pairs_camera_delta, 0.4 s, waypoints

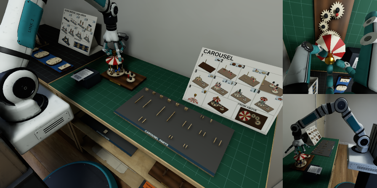R -169 -253 1038, -1 76 65, -99 6 -9, 31, tips 0 -24 132, 113 -36 129, 14 19 132, -14 19 132, -113 -37 129. Base. Camera 644, 1 -76 -65

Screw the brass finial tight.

position x=+0 y=+0 z=+0 rotation rx=-0.2 ry=-3.5 rz=-3.1 grip=-25 thumb thumb_x=+0 thumb_y=+5 thumb_z=-1 index index_x=-1 index_y=+0 index_z=+1 middle middle_x=-2 middle_y=-2 middle_z=-1 ring ring_x=+2 ring_y=-3 ring_z=-1 little little_x=+1 little_y=+0 little_z=+1 | base forward=+0 left=+0 turn_left=+0.0
